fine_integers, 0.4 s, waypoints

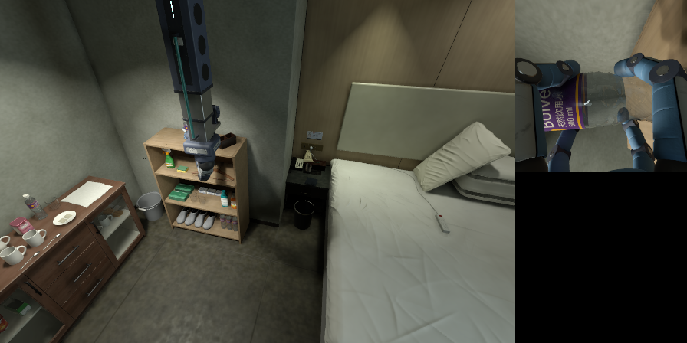R 518 400 611, 79 61 0, -44 56 -71, 65, tips 0 -42 145, 36 -6 145, -3 39 145, -42 5 145. Base. Camera -1133 -612 1529, 78 19 -60, 23 -97 0
51777,39993,61070,-10433,11812,-971,6498,0,-4190,14480,3581,-561,14456,-261,3908,14502,-4236,531,14496,0,0,0

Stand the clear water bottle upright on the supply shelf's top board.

51768,39963,61064,-10426,11804,-973,6625,0,-4295,14482,3626,-547,14506,-201,3914,14505,-4245,521,14546,6,-18,0
